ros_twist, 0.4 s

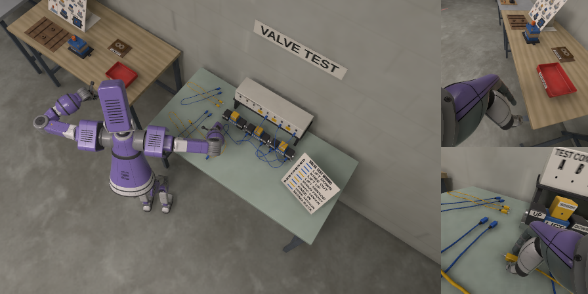R 381 -465 15, 18 29 -94, 85 -52 0, 14, tips 16 27 124, 15 67 126, 6 44 74, -10 40 66. L 420 300 243, 30 -54 -79, -38 -82 42, 13, tips 15 -27 124, 15 -67 125, 7 -43 74, -10 -40 66. Base. Camera -732 -589 2198, 41 2 -91, 11 -99 2

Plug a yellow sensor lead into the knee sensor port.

right_twist: {linear: {x: 0.000, y: 0.000, z: 0.000}, angular: {x: 0.00, y: 0.00, z: 0.00}}
right_gripper: {position: 0.000}
right_thumb: {thumb_x: 0.004, thumb_y: 0.036, thumb_z: -0.009}
right_index: {index_x: 0.006, index_y: -0.036, index_z: -0.010}
right_middle: {middle_x: 0.001, middle_y: 0.002, middle_z: -0.011}
right_ring: {ring_x: 0.000, ring_y: 0.000, ring_z: -0.009}
left_twist: {linear: {x: 0.000, y: 0.000, z: 0.000}, angular: {x: 0.00, y: 0.00, z: 0.00}}
left_gripper: {position: 0.013}
left_thumb: {thumb_x: 0.000, thumb_y: 0.000, thumb_z: 0.000}
left_index: {index_x: 0.000, index_y: 0.000, index_z: 0.000}
left_middle: {middle_x: 0.000, middle_y: 0.000, middle_z: 0.000}
left_ring: {ring_x: 0.000, ring_y: 0.000, ring_z: 0.000}
cmd_vel: {linear: {x: 0.000, y: 0.000}, angular: {z: 0.000}}
